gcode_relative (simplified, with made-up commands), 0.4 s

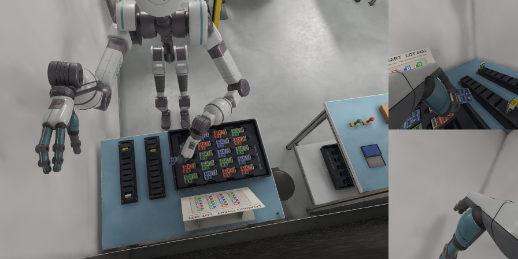R 930 -233 903, 81 0 -59, 59 -1 81, 119, tips 21 -14 152, 30 130 154, 6 130 154. L 713 62 149, 12 -40 -91, -97 16 -19, 13, tips 22 -35 153, 23 -81 155, 9 -56 78. Base. Camera 1155 101 1582, -40 3 -92, 5 100 2

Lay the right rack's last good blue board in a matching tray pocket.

T2 G91 G1 X-25.7 Y51.8 Z-27.1 A-9.5 B8.7 C9.4 S0.0
